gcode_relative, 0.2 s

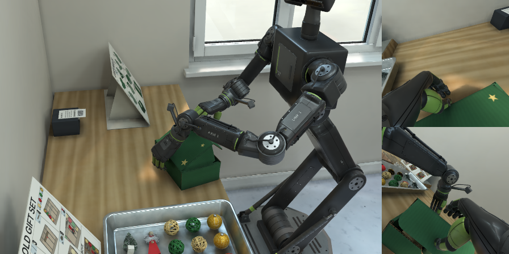R 437 69 959, 46 19 -87, 80 34 50, 65, tips 15 6 124, 21 86 125, 4 86 126, -13 86 121, -27 89 109. L 592 111 872, -15 -38 -91, -94 -22 24, 5, tips 15 -37 124, 21 -57 126, 4 -58 126, -12 -58 122, -28 -60 109. Base. Camera 802 1416 1791, -20 -84 -51, -98 22 2

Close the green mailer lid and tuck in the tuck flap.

T1 G91 G1 X1.3 Y0.7 Z-2.7 A0.0 B0.0 C0.0 S61.5
T1 M100 (thumb) 0.8 1.1 0.5
T2 G91 G1 X0.0 Y0.0 Z0.0 A0.0 B0.0 C0.0 S7.2
